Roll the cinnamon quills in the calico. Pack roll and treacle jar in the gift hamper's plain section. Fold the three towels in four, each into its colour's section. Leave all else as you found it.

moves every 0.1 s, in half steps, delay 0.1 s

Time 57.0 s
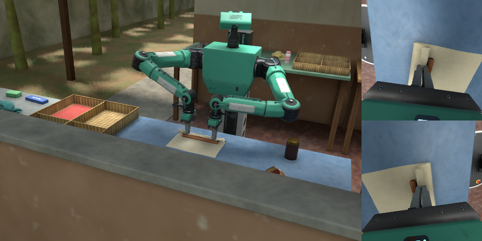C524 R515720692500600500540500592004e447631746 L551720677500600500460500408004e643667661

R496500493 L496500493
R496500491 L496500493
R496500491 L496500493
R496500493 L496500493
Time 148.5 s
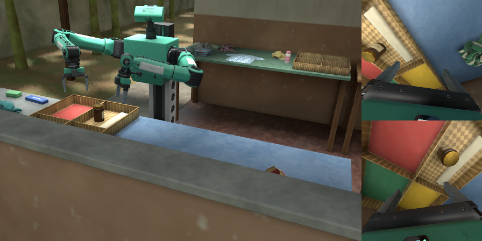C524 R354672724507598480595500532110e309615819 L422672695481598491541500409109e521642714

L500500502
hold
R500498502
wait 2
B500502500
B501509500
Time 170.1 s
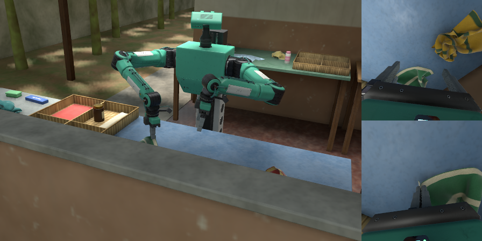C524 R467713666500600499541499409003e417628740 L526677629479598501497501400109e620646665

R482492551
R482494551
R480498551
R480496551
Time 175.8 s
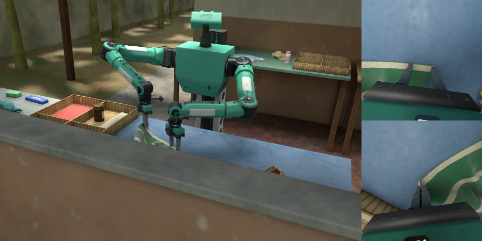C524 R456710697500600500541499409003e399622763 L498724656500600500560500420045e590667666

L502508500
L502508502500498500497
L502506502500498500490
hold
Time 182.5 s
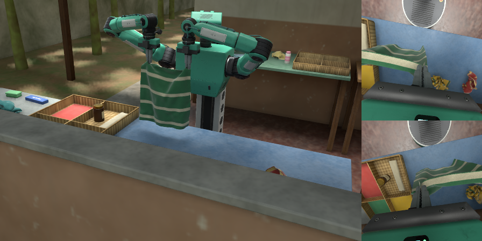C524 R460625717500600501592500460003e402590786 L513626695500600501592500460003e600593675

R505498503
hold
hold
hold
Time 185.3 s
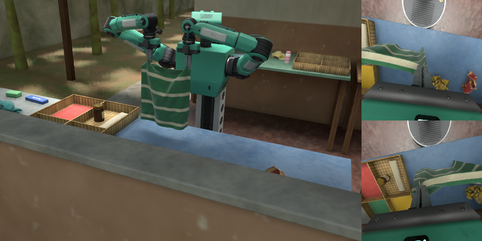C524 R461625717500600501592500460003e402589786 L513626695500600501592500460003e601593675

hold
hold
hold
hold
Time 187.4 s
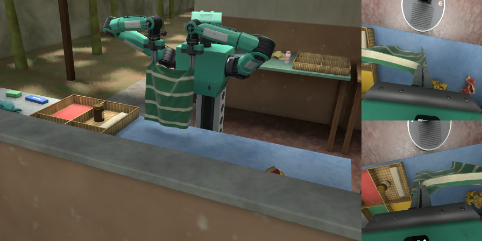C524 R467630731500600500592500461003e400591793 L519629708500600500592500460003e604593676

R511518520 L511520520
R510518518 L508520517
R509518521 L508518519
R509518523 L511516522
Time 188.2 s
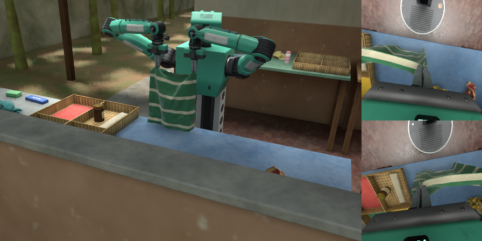C524 R471639739500600500592500461003e398593795 L522638716500600500591500460003e604595674

R493518475 L491518477
R491518477 L491518477
R491516479 L493518477
R491518475e499506488 L491518477
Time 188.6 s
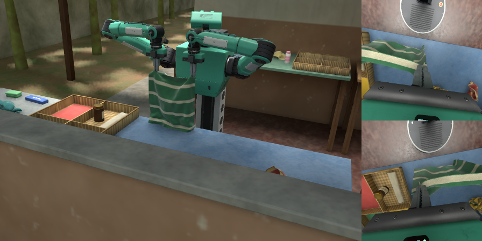C524 R468643734501600500592500461003e397596792 L520643711500600500591500460003e604597673

R487522466e501508484 L485522467
R482526455e499514478 L480524455
R479528449e498518474 L479526449
R476526448e498516472 L479528449
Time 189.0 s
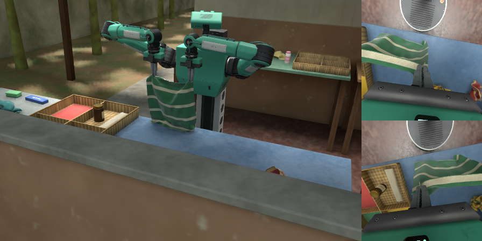C524 R465649725501600501592499461003e397598788 L516648702501600501591500460003e603602671

R477526450e500516471 L479526449
R479524449e502514473 L479526451
R481524449 L480528453
R481526451 L479528451
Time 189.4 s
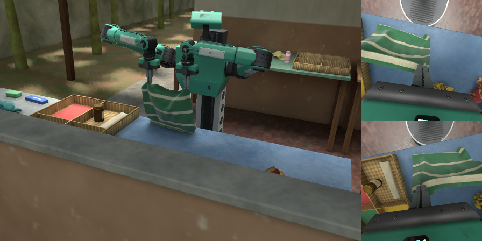C524 R459654714501600500592499461003e397601782 L511654691501600501592500460003e600607669

R482526453 L479526451
R482522455 L482524455
R483520459 L484522456
R485520458e507508474 L484522456
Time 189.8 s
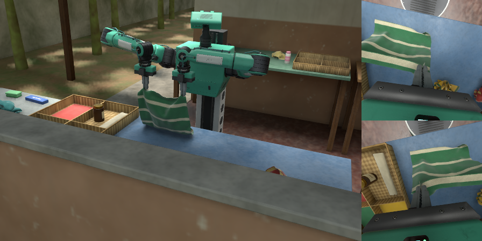C524 R455660703501600501592500461003e398605776 L506660680501600501591500460003e598612667

R485520458 L484520456
R483524459 L484520456
R482526457 L482522457e483512498
R480524457 L482522457
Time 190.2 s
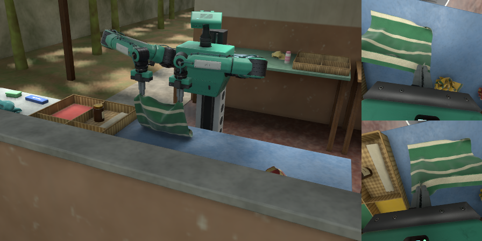C524 R451666693501600501592500461003e400607770 L502665670501600501592500460003e594615666

R480522457 L484520456
R484522456 L484520456
R484522456e514512468 L482522457
R480522457e514512470 L480522457
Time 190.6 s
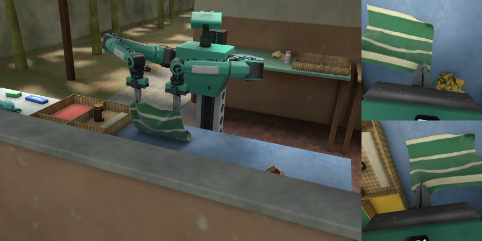C524 R446671683501600501592499461003e402611764 L498670660501600501591500460003e590619665

R480522457e514516470 L482522457
R480522457e514518468 L482522457
R482520457e516518468 L482520457
R482518457e518518468 L482522457
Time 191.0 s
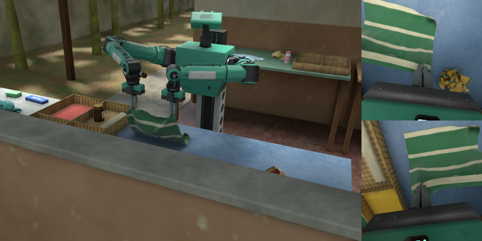C524 R442676674501600501592499461003e405614758 L494676650501600501591500460003e585622665

R485520458 L483522459
R483520459 L483518459
R483520459 L481520459
R480518457 L480520457
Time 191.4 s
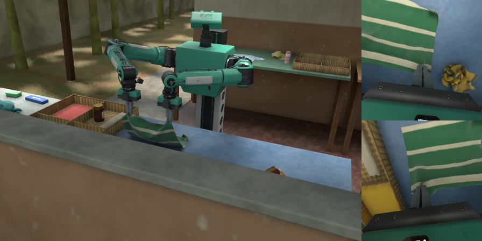C524 R437681664501600501592499461003e409618751 L490681641501600501592500460003e578626665

R480518457 L480520457
R482518457 L480520457
R482520457e531520463 L482520457e453514510
R486520462e531518465 L486518464
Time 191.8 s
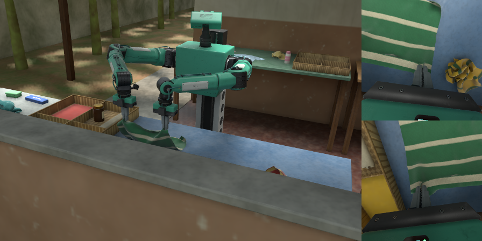C524 R433686654501600501592499461003e414622744 L485686631500600501591500460003e570630667

R501508494 L501506496
R514496528 L514496528
R522486544498500500500 L521486542
R522490546 L520488547
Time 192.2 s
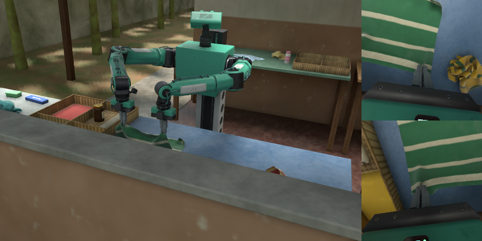C524 R433687654500600500592500461003e412622746 L485687631500600500591500460003e573629666

R520492543 L518494543
R517492541e484488522 L517494541
R517492541 L519494541
R518494543 L521496542e526492498
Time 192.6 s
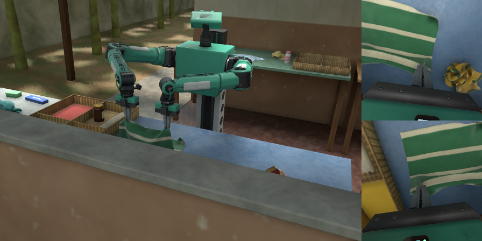C524 R437686663501600500592499461003e407619752 L489686640500600500592500460003e580628665

R519496541 L522498544
R519498541 L522498544
R519500541e489492517 L519498541
R520502543 L519500541
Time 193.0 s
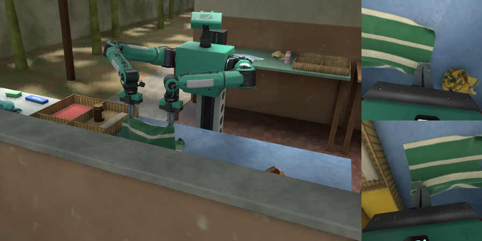C524 R441686672501600500592499461003e404617758 L493686649500600500591500460003e586626664

R520502543 L518504543
R518508545 L518510543
R520510545 L517512541
R521510542 L519512541
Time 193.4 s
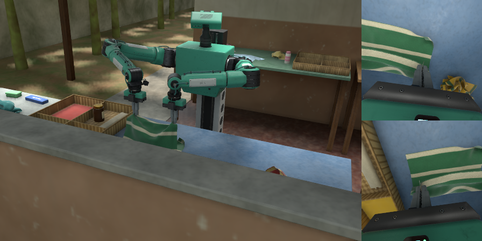C524 R445687681501600500592499461003e400617763 L497687658500600500591500460003e590627664

R520510543e491498516 L520512543e514500499
R520512543 L520514543e512500499
R518520543 L520520543e512508497
R517526539 L519528539e510514498
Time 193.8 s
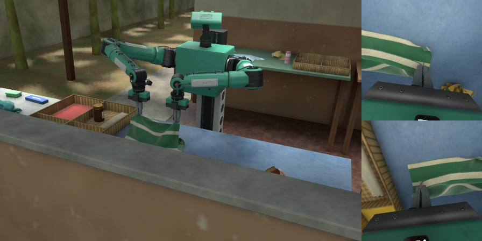C524 R449690691500600500592499461003e398617767 L501691667500600500591500460003e594627663

R511518524 L511520524
R504506509
R502498502
hold
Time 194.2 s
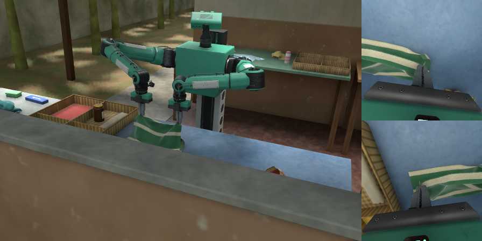C524 R451694695501600500592499460003e397618768 L503694671500600500592500460003e595628663

hold
hold
R500498500
L500500500
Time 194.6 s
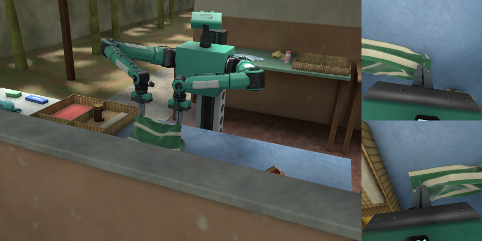C524 R451694695501600500592499461003e397618768 L503694671500600500591500460003e595628663

R500500500
hold
hold
hold
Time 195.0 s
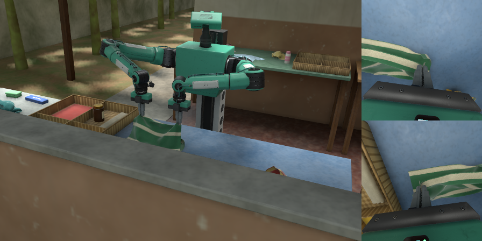C524 R451694694501600500592499461003e397618768 L503694671500600500591500460003e594628663

R509514521 L511512520
R516528535 L518526537
R512520528 L512518528
L504504509
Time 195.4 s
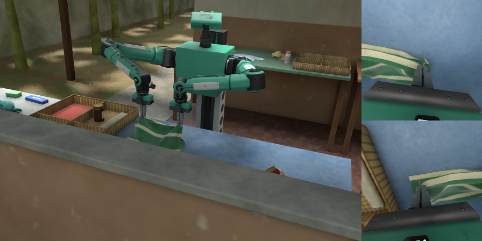C524 R453698699501600500592499461003e396620769 L505698676500600500591500460003e596630663

hold
L502498502
R502498502
hold
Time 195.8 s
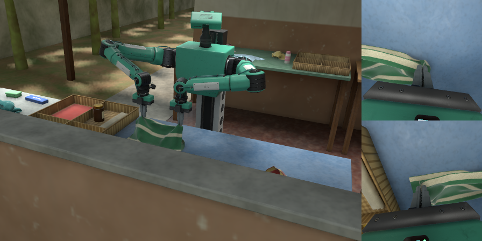C524 R453698699501600500592499461003e396620769 L505698676500600500591500460003e596630663

hold
hold
R499476494 L501476494
R497454488 L497452488
R497442486 L497440486
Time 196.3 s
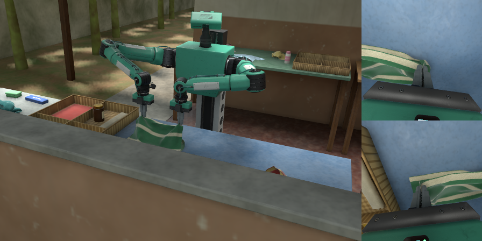C524 R452695698501600500592499460003e396618770 L505695675500600500591500460003e596628663

R495442487e508474498 L495444485e497472505
R493442485e509472496 L494444483
R493444485 L495446485
R494444483500500502500 L493446487
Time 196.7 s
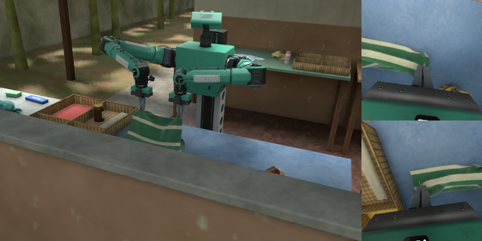C524 R451683695501600500592499461003e398613770 L503682671500600500592500460003e596621664

R495446485 L494448491
R503444503 L504444507498498502500
R511440522 L513440524
R515436532e502472520 L517438533500500500500
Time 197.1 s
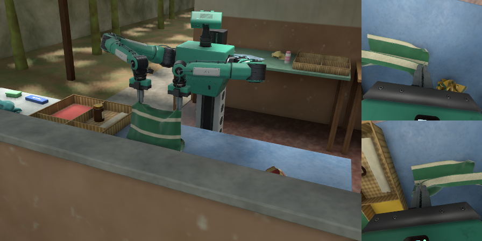C524 R450671693500600500592500460003e399608771 L503671671499600500592501460003e597616666

R515438533e504470520 L515438533
R513440532e504474518 L515440530
R513442530e503478516 L515442530
R515440530e503478516 L515442532e507466513
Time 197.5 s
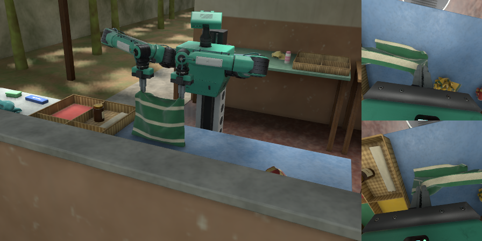C524 R453657700500600500592500460003e399602776 L506658678500600500592500460003e598610668

R515440530e505478515 L515440532
R515440532e505476515 L515440532
R515442533502500500500 L515442532
R521452542504500499500 L519452541503500497500
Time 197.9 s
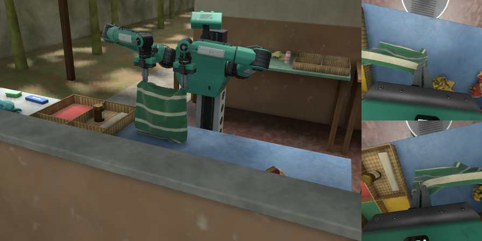C524 R456645707500600500592500460003e400597781 L509645684500600500592500460003e600602671

R526464554507500496500 L524466552507500496500
R525470558509500496500 L525470558509500496500
R525470558509500496500e500486520 L527470558509500496500
R525472560509500496500 L527470558509500496500
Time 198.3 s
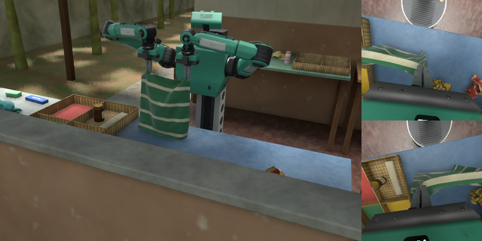C524 R461637718502600505592500460003e400594785 L514637695502600505592500460003e602599672

R527472560509498496500 L527472558509500496500
R527472560509498496500 L525472558509500496500
R527474558511500496500 L525472558509500496500e506482511
R524484552513500495500 L524484554511500496500e506488507
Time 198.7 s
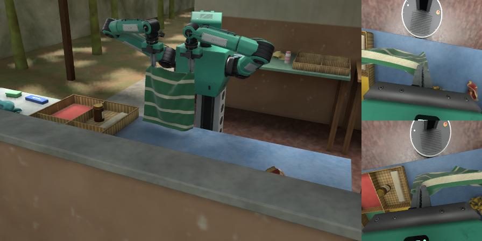C524 R467631731505599512592500461003e400592790 L519631708505599512592500460003e603595674

R523494548513500495500 L521496549513500495500
R522502544513500495500 L520502545515500495500
R520504543515500493500e497500507 L520502543515498493500
R520502545515500493500 L521500542515498493500
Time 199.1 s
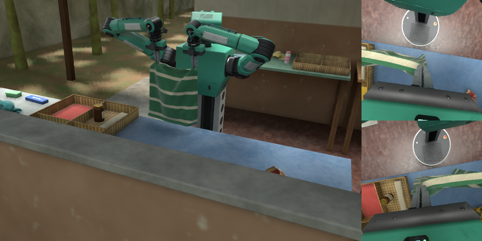C524 R471630741509597521592500461003e399591792 L524630718509597521592500460003e604595674

R522500546515500493500 L522500546515500495500
R522500546515500495500 L522502546513500495500
R522500544515500495500 L520502545513500493500
R520502545513500493500 L518500545515500495500
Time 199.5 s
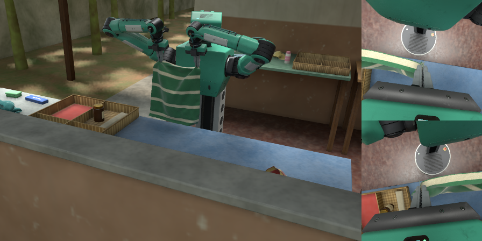C524 R476631751514594532592500461003e399592793 L528631728513594531592500460003e604596674

R520502543513500493500 L518502543515500495500
R515510532 L515510532
R510520518504500499500e498502502 L510518518
R507524513 L506524511
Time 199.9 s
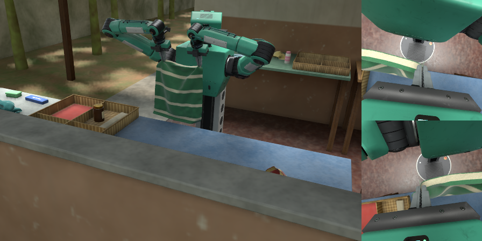C524 R479633758517591539592500461003e398593794 L531632735517591538592500460003e603598673

R504524511 L506526511e503506497
R504524511 L506526511
R506528511 L506528511
R504540507 L504538507
